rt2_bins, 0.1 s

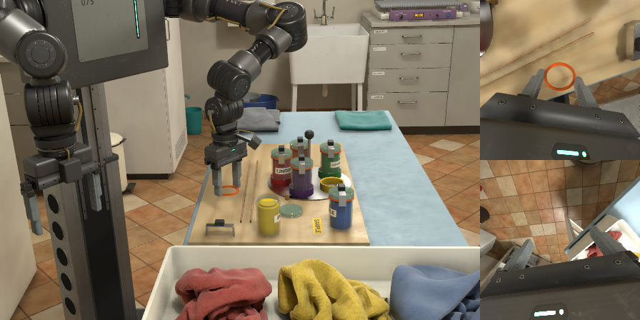R 499 -397 1067, 0 0 -100, 0 100 0, 110. L 406 108 921, 0 0 -100, 1 -100 0, 58. Base. Camera 1371 -865 1522, -64 68 -36, 74 68 -4

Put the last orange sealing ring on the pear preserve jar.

0 128 128 128 128 128 128 0 143 125 136 128 128 135 138 128 128 128
